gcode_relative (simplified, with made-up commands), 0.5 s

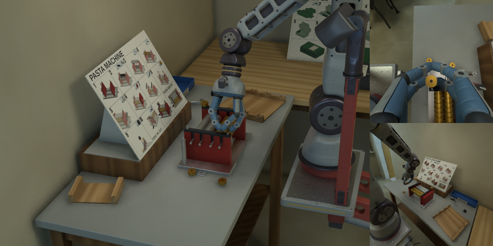R 597 166 166, 1 47 -88, 100 -1 1, 0, tips 18 -3 146, 18 7 146, -18 17 146, -18 -18 146. Base. Camera 144 1614 976, 33 -82 -46, -94 -35 -5

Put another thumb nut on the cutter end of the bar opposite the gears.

G91 G1 X0.9 Y-5.6 Z-1.9 A1.0 B-0.2 C0.0 S0.5
